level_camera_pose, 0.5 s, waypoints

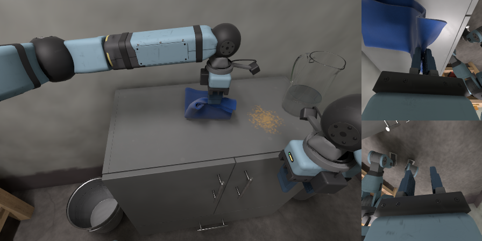R 233 349 161, 0 100 0, 100 0 -5, 36. L 103 358 429, 0 100 -1, -4 -1 -100, 9. Camera 1291, 0 73 68, 100 0 0
R558587290500600500600500495036 L526589357500600499496499400009

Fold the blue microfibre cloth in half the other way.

L526587363500600500496500400007
